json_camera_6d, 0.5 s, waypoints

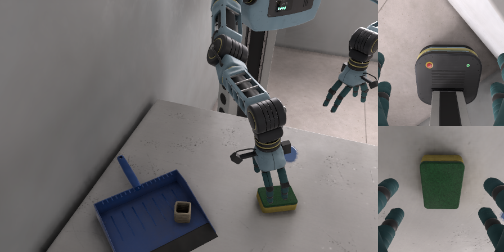R 209 141 920, 19 74 64, -16 -62 77, 87, tips 19 -51 131, 19 52 131, -19 51 131, -19 -51 131. L 529 -85 1215, 0 77 64, -90 27 -33, 112, tips 19 66 131, 19 -66 131, -19 -66 131, -19 66 131. Camera 789, 0 -77 -64
{"right": {"position": [0.209, 0.141, 0.920], "rotation": [-0.970, 0.244, -0.003, -0.158, -0.622, 0.767], "gripper": 0.087, "thumb": [0.019, -0.051, 0.131], "index": [0.019, 0.052, 0.131], "middle": [-0.019, 0.051, 0.131], "ring": [-0.019, -0.051, 0.131]}, "left": {"position": [0.529, -0.085, 1.215], "rotation": [0.431, 0.579, -0.692, -0.902, 0.273, -0.333], "gripper": 0.112, "thumb": [0.019, 0.066, 0.131], "index": [0.019, -0.066, 0.131], "middle": [-0.019, -0.066, 0.131], "ring": [-0.019, 0.066, 0.131]}}

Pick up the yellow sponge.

{"right": {"position": [0.217, 0.141, 0.922], "rotation": [-0.970, 0.243, 0.021, -0.143, -0.634, 0.760], "gripper": 0.088, "thumb": [0.019, -0.051, 0.131], "index": [0.019, 0.052, 0.131], "middle": [-0.019, 0.052, 0.131], "ring": [-0.019, -0.052, 0.131]}, "left": {"position": [0.529, -0.085, 1.214], "rotation": [0.431, 0.579, -0.692, -0.902, 0.272, -0.334], "gripper": 0.112, "thumb": [0.019, 0.066, 0.131], "index": [0.019, -0.066, 0.131], "middle": [-0.019, -0.066, 0.131], "ring": [-0.019, 0.066, 0.131]}}
